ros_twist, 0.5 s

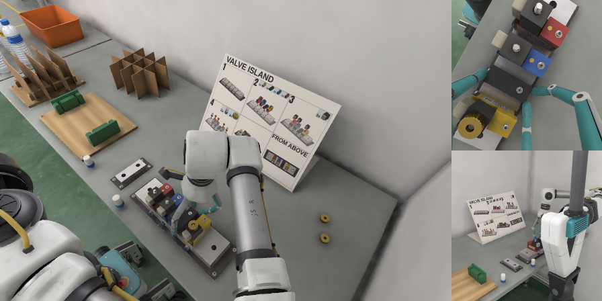R 348 -257 54, 1 17 -99, 100 0 0, 60, tips 0 -79 202, 15 8 200, -12 7 197. Base. Camera 134 -532 696, 51 42 -75, 65 -76 2

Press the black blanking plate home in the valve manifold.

twist: {linear: {x: 0.000, y: 0.000, z: 0.000}, angular: {x: 0.00, y: 0.00, z: 0.00}}
gripper: {position: 0.069}
thumb: {thumb_x: 0.000, thumb_y: -0.028, thumb_z: -0.007}
index: {index_x: 0.000, index_y: 0.000, index_z: 0.000}
middle: {middle_x: 0.002, middle_y: 0.000, middle_z: 0.001}
cmd_vel: {linear: {x: 0.000, y: 0.000}, angular: {z: 0.000}}
